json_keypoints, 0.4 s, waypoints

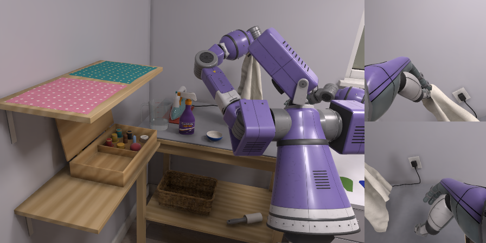R 536 -188 161, 22 69 -69, 95 -31 -1, 57, tips 15 12 124, 21 83 125, 4 86 125, -12 85 121. L 645 10 431, 59 -16 -79, -76 20 -62, 0, tips 14 -39 125, 21 -49 125, 4 -48 125, -13 -46 122. Base. Camera -860 556 676, 91 -12 -40, -11 -99 6
{"right": {"points": [509.9, -271.3, 244.0, 499.5, -176.4, 161.7, 572.7, -200.3, 160.9], "thumb": [15.2, 12.3, 124.3], "index": [20.9, 83.0, 125.3], "middle": [4.1, 85.6, 124.9], "ring": [-12.2, 85.3, 121.4]}, "left": {"points": [573.6, 29.6, 525.1, 637.3, 12.2, 424.4, 652.5, 8.1, 436.8], "thumb": [14.2, -39.4, 124.8], "index": [21.4, -49.3, 125.3], "middle": [4.0, -47.6, 125.1], "ring": [-13.0, -46.5, 121.5]}, "base": [0.0, 0.0, 0.000]}

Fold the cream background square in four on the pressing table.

{"right": {"points": [508.7, -227.1, 256.9, 519.2, -127.6, 179.5, 587.7, -168.6, 177.3], "thumb": [15.2, 9.3, 124.3], "index": [20.9, 84.0, 125.3], "middle": [4.1, 84.6, 124.9], "ring": [-12.2, 85.1, 121.3]}, "left": {"points": [573.6, 29.7, 525.2, 637.3, 12.3, 424.5, 652.5, 8.2, 436.8], "thumb": [20.3, -77.7, 104.5], "index": [18.2, -25.7, 113.1], "middle": [5.1, -37.0, 119.5], "ring": [-13.0, -46.4, 121.5]}, "base": [-0.2, 0.2, 0.000]}
